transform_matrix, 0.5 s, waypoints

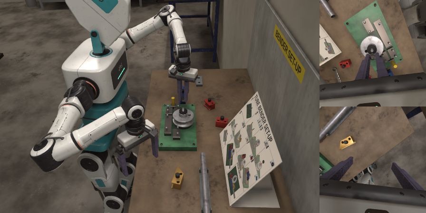R 330 -389 208, 0 0 -100, -63 -78 0, 128. L 423 66 189, -1 0 -100, -97 23 1, 18. Base. Camera 602 -1100 1038, -20 77 -60, 98 21 -6
right matrix: 0.776 -0.630 0.000 0.330 -0.630 -0.776 0.001 -0.389 -0.001 -0.001 -1.000 0.208; gripper: 0.128
left matrix: -0.226 -0.974 -0.007 0.423 -0.974 0.226 0.004 0.066 -0.003 0.008 -1.000 0.189; gripper: 0.018
base: 0.000 0.000 0.000

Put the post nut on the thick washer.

right matrix: 0.776 -0.631 0.000 0.330 -0.631 -0.776 0.002 -0.389 -0.002 -0.002 -1.000 0.208
left matrix: -0.219 -0.976 -0.001 0.425 -0.976 0.219 0.001 0.063 -0.001 0.001 -1.000 0.178; gripper: 0.000
